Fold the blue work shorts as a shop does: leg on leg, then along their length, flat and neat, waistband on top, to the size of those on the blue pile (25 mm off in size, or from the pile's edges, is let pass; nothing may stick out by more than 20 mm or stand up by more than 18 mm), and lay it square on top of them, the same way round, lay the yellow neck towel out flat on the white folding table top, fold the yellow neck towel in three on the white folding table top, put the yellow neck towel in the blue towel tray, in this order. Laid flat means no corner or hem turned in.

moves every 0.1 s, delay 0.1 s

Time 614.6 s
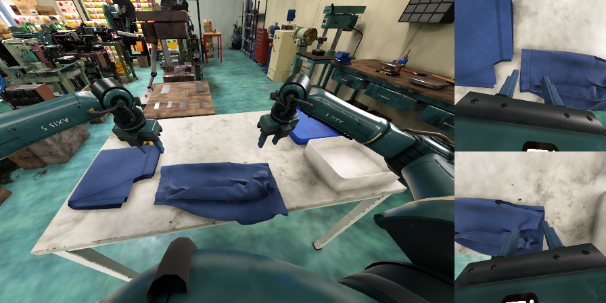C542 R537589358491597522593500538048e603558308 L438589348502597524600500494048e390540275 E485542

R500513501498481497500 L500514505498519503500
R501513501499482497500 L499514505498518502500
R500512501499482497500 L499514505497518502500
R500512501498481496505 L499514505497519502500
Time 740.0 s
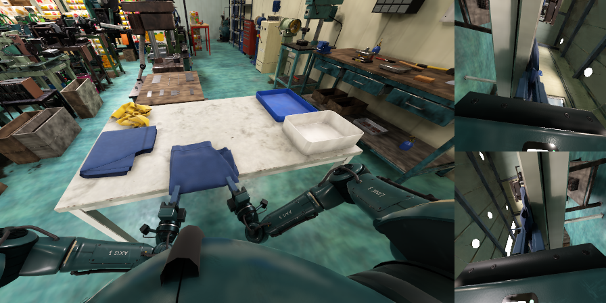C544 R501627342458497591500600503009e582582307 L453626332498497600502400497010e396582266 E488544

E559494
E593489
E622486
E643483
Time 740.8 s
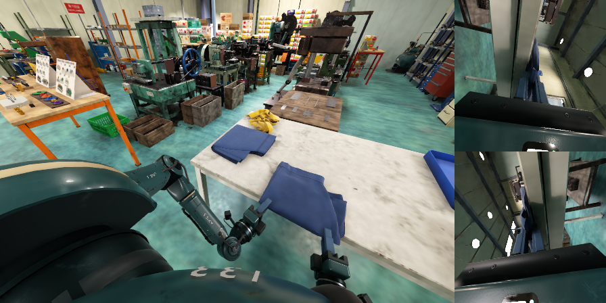C538 R587629301543497590502600502009e612584216 L549628331576497565499400497010e462584333 E538538

E578491
hold
hold
hold
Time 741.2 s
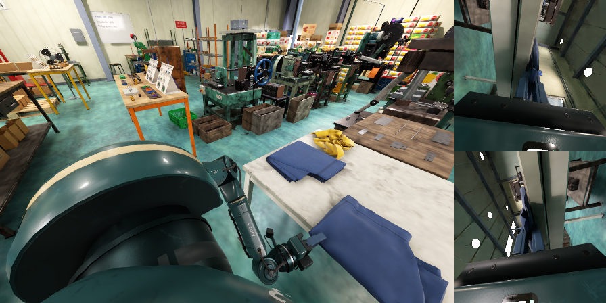C536 R606630268570497571503600501009e601585181 L580629310593497537498400497010e498585340 E557536

hold
hold
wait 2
R499494499498500504500e505492498 L499494500498500503500
R498487499496500507500 L499488499496500506500
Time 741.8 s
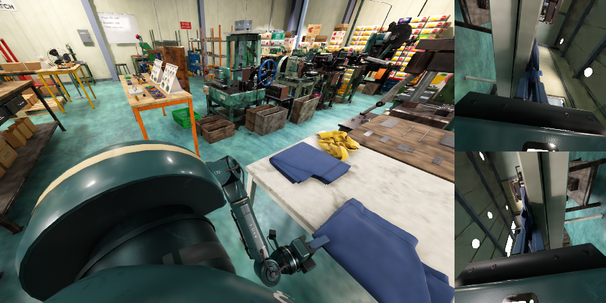C536 R606630267571497571503600501009e601585179 L581629309593497536498400497010e499585340 E558536

R499482499495500508500 L499482499495500508500e497483512
R499480499495500508500 L498481499494500508500
R499479499495500508500 L498479499494500508500
R499478499495500508500 L498478498495500507500
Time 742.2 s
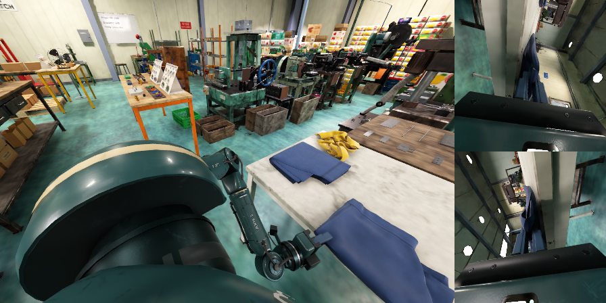C536 R606623267570510570492600494009e604579176 L580623309593509536508400504010e497579345 E558536

R499479499495500508500 L499478499495500508500e498481510
R500480499495500508500 L500478500495500508500
R500480500495500509500e508478495 L500478501494500509500
R501479500495500509500 L500479501494500509500
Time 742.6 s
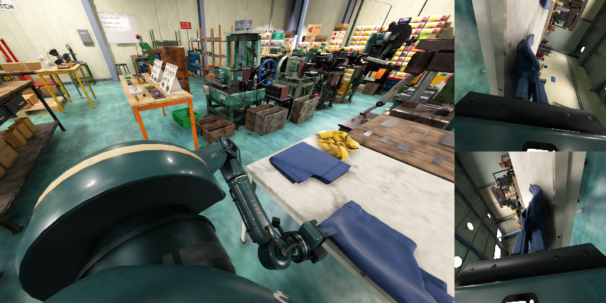C536 R605615266568523569480597487009e607571172 L580614308591523534520403512010e496572349 E558536

R502479501494500509500 L501479501494500509500
R502479501494500509500 L502479501495500509500
R502478501494500508500 L502478501495500508500
R501478501494500508500 L502478501494499508500
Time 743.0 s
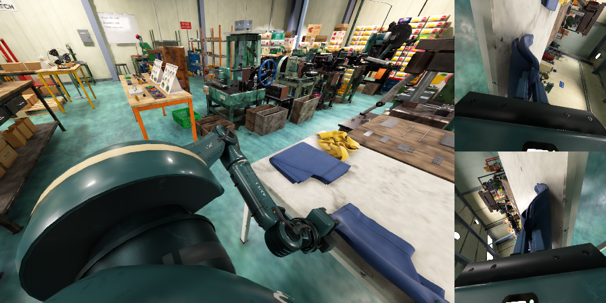C536 R606606267564538567468592479009e610562170 L580605308587537532532407520010e495563352 E558536

R501478502495500509500 L503478501494499509500e503475505
R502477502495500509500 L503478501495500509500
R503476502495500508500 L504476502495500508500
R503476503495500507500 L504475503495500507500
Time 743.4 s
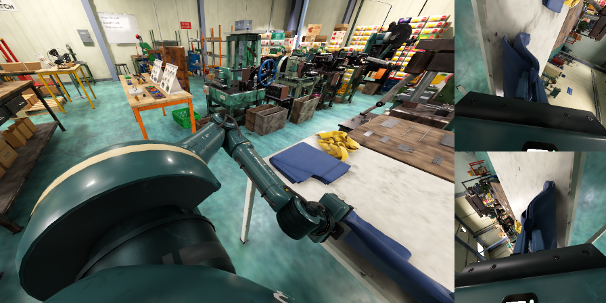C536 R606598267559549564458586473008e612553169 L581597309582549529542413527010e495554354 E558536

R505475504495500507500e502474502 L505475503496500507500
R507475505496500506500 L505475504496500507500
R509474506496500506500 L507474505496500506500
R509475506496501507500e500488500 L508474506496500506500e500477500
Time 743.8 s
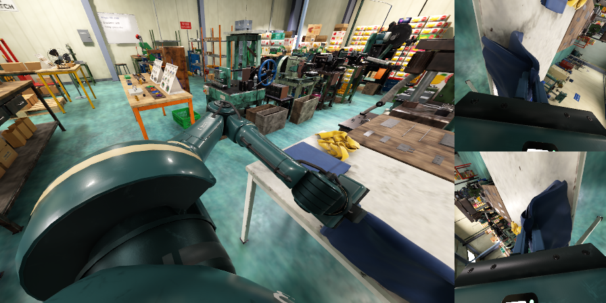C536 R608586269553560560449579466008e612543169 L583586310576560525552421532010e495545355 E558536

R508473505496501507500e499478503 L508475505496500507500
R507473504496500506500 L507474504496500507500
R507472504497500505500 L506473504496500505500
R506472504497500504500 L507471504497500503500
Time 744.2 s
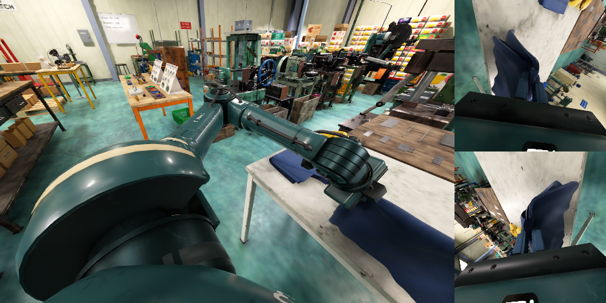C536 R612575271547568555442572462008e612534170 L586576312570569521559428537010e496536355 E558536

R506472504498500504500 L507471504498500503500
R506472504498500503500 L507472504498500503500e503482496
R506473503498500503500 L506474504498500503500
R505477502498500503500 L505479503498500503500
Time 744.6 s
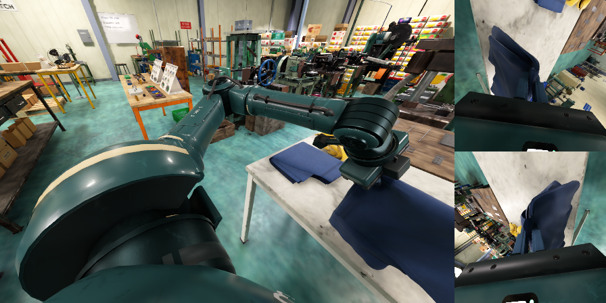C536 R614564273543573553437567459008e611528172 L589563314566573518563433540010e496530354 E558536

R503486501 L503487502
hold
hold
R500500500
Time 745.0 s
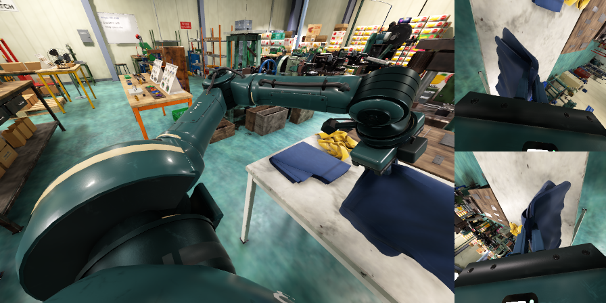C536 R616557273541575552436564458008e611525172 L590558315564575517564435541009e497526353 E558536

hold
E495500
E476502
E445504
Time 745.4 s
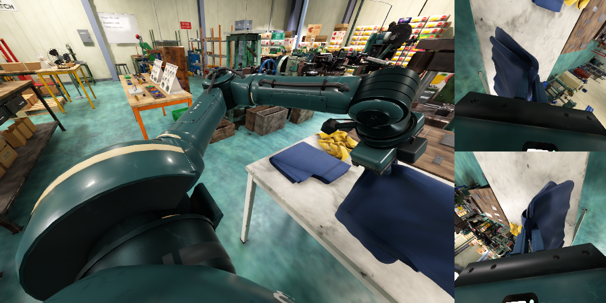C536 R615557274541575552436564458008e611525173 L590558315564575517564435541009e497526353 E558536

L500499500500500501500 E410506
E380508
L500499500500500500500 E362509
E357510
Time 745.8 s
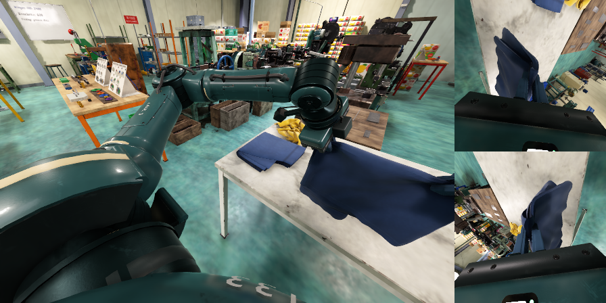C537 R597557306524575562451564441008e623525208 L561557338556575535550436558009e461526346 E541537

E367509
E390508
E425505
hold
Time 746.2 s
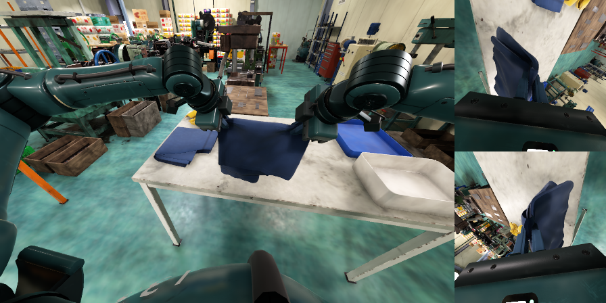C539 R541556346487575565491564424008e615524277 L493556353528575560510436576009e404525306 E508539

hold
hold
hold
hold
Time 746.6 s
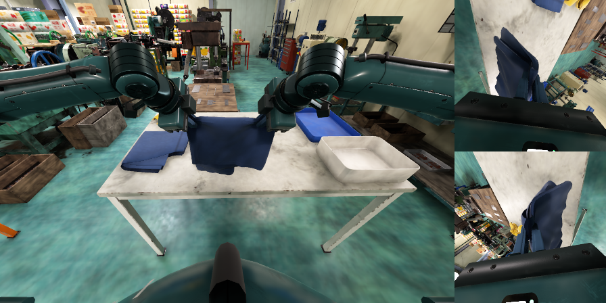C540 R524556350478575562502564423008e607524293 L476556351520575563500436577009e394525292 E500540

hold
hold
hold
hold
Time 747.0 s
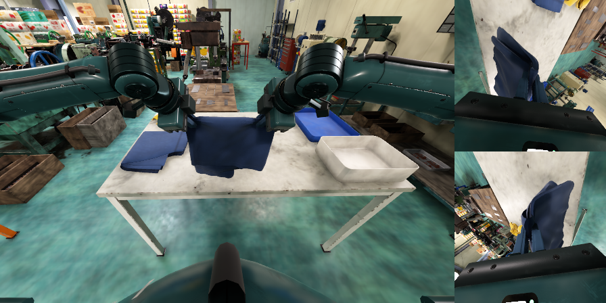C540 R524556350478575562502564423008e607524293 L475556351520575563500436577009e394525292 E500540

hold
B501502500
B500505500
B500509499
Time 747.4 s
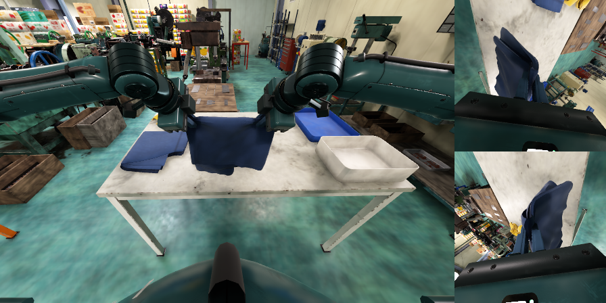C540 R524556350478575562502564423008e607524293 L475556351520575563500436576009e394525292 E500540

B499513499
B500516499
B500519499
B499522499
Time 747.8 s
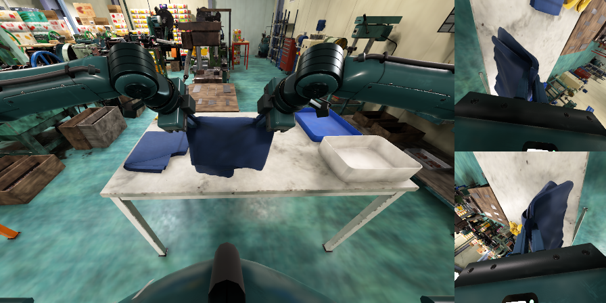C540 R524556350478575562502564423008e607524293 L475556351520575563500436576009e394525292 E500540

B499526499
B499528498
B499531498
L500500500 B499533498
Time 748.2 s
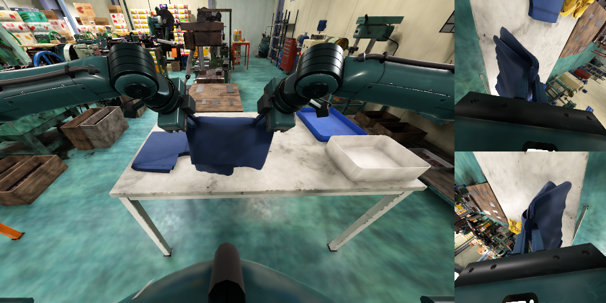C540 R524556350478575562502564423008e607524293 L475556351520575563500436576009e394525292 E500540

B499535498
B499536498
B499538498
B499540497
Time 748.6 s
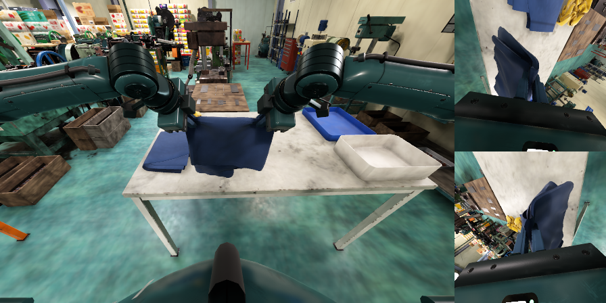C540 R524556350478575562502564423008e605524293 L475556351520575563500436576009e392525292 E500540

B499540497
B499541498
B499541498
B499540498
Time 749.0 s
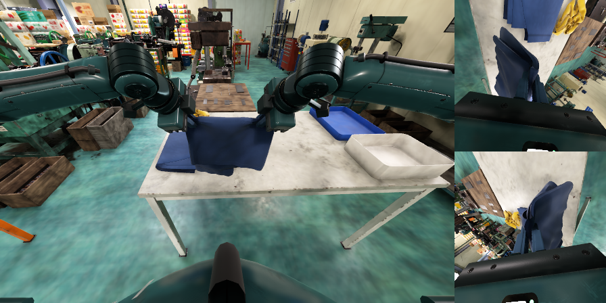C540 R524556350478575562502564423008e607524293 L475556351520575563500436577009e394525292 E500540

B499540497
B499539497
B498538498
B498538498
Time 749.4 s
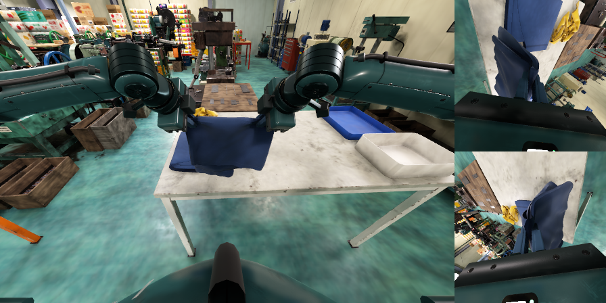C540 R524556350478575562502564423008e607524293 L475556351520575563500436577009e394525292 E500540

B499536498
B499534498
B499531498
B499529498
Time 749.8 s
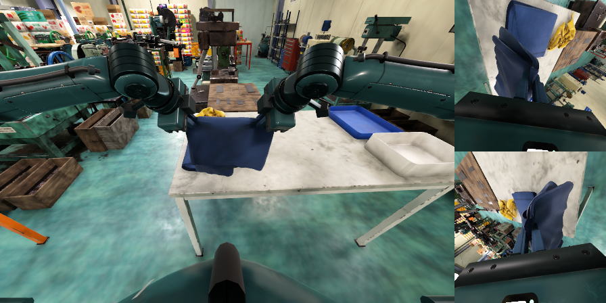C540 R524556350478575562502564423008e607524293 L475556351520575563499436577009e394525292 E500540

B500526498
B500523499
B499520499
B499517499
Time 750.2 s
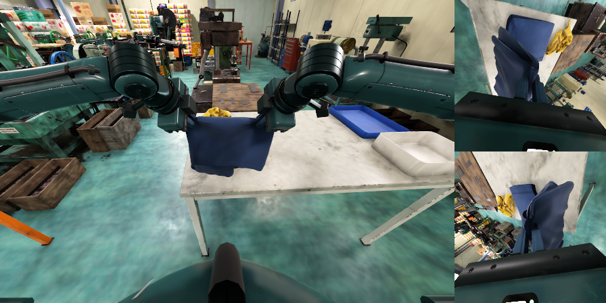C540 R524556350478575562502564423008e606524293 L475556351520575563499436576009e393525292 E500540

B499513499
B500510499
B500506500
hold
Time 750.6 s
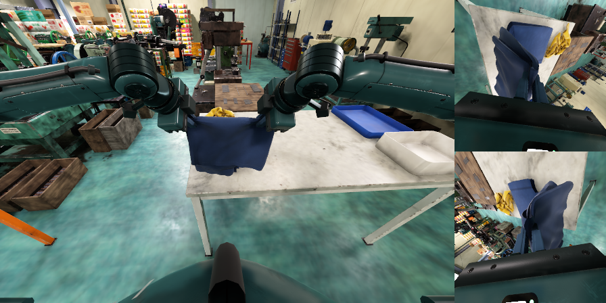C540 R524556350478575562502564423008e607524293 L475556351520575563500436577009e394525292 E500540

B500501500
B500502498
B501504497
B501505495
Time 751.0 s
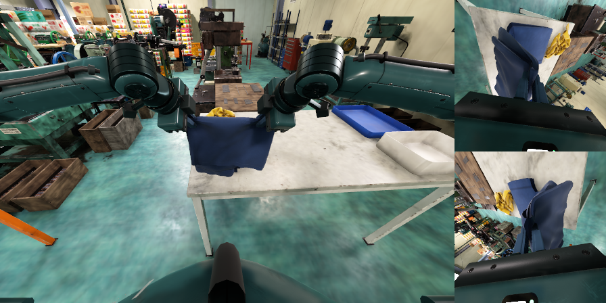C540 R524556350478575562502564423008e607524293 L475556351520575563500436577009e394525292 E500540

B501507494
B501508493
B502510492
B503511490
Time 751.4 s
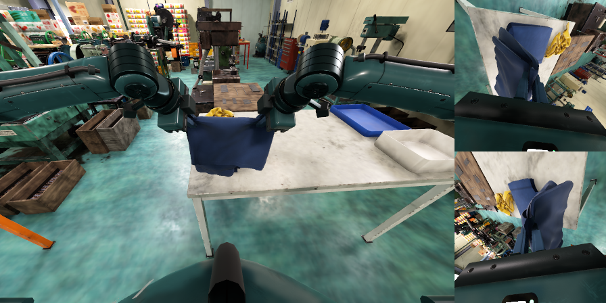C540 R524556350478575562502564423008e607524293 L475556351520575563500436577009e394525292 E500540

B503513489
B503514488
B503516487
B503517485
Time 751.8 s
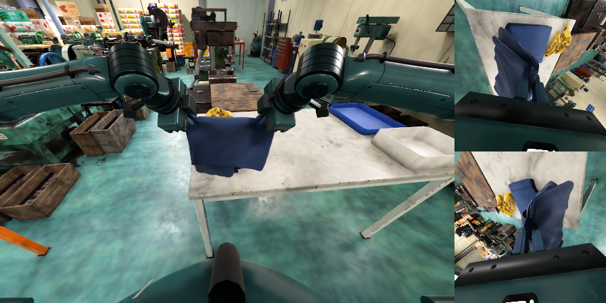C540 R524556350478575562502564423008e606524292 L475556351520575563500436577009e394525292 E500540

B503518484
B504520483
B504521482
B504523480
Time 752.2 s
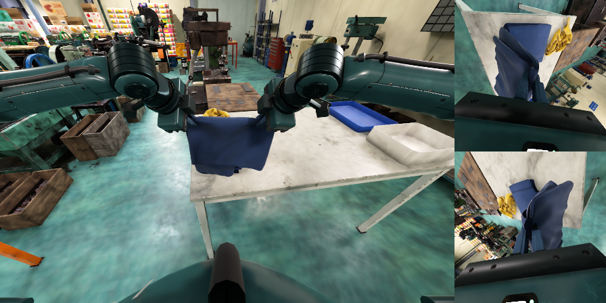C540 R524556350478575562502564423008e607524293 L475556351520575563500436576009e394525292 E500540

B505524479
B505525478
B506526477
B506528476
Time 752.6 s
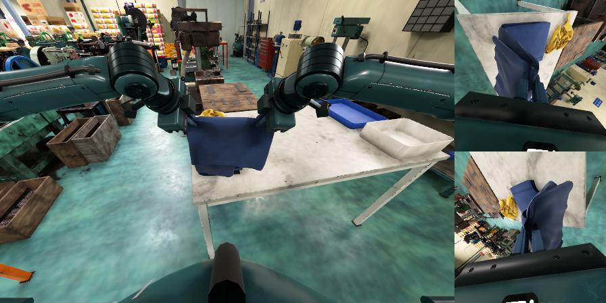C540 R524556350478575562502564423008e606524292 L475556351520575563499436576009e393525293 E500540

B506529475
B506530474
B506530473
B506531472
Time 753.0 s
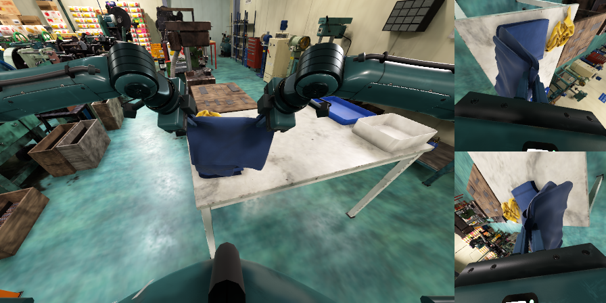C540 R524556350478575562502564423008e607524293 L475556351520575563499436577009e394525292 E500540

B507533471
B507534471
B507535470
B508536469
